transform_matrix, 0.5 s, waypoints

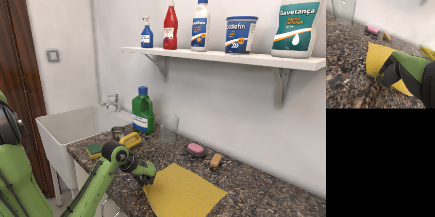R 468 -197 33, 8 13 -99, 92 -38 2, 0, tips 16 39 123, 17 55 123, 7 45 64, -10 42 56. Camera 73 -683 564, 67 67 -33, 71 -70 2
matrix: 0.374 0.924 0.078 0.468 0.915 -0.381 0.132 -0.197 0.152 0.022 -0.988 0.033; gripper: 0.000; thumb: 0.016 0.039 0.123; index: 0.017 0.055 0.123; middle: 0.007 0.045 0.064; ring: -0.010 0.042 0.056

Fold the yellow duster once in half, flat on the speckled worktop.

matrix: 0.214 0.977 0.016 0.552 0.977 -0.213 -0.028 -0.222 -0.024 0.022 -0.999 0.057; thumb: 0.016 0.043 0.122; index: 0.017 0.052 0.123; middle: 0.007 0.044 0.064; ring: -0.010 0.043 0.056
